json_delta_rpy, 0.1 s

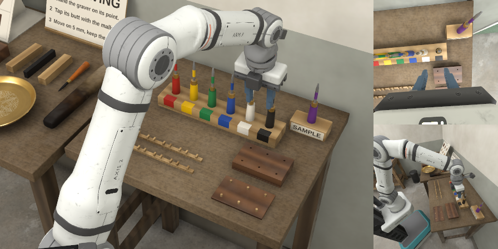R 451 -428 155, 12 -8 -99, -60 -80 0, 41. Base. Camera -566 -135 1039, 73 -8 -68, -12 -99 -1

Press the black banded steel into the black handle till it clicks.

{"arm": {"position": {"x": -5.8, "y": 12.2, "z": 12.7}, "rotation": {"roll": -2.5, "pitch": -3.2, "yaw": 0.0}, "grip": 0.49}}
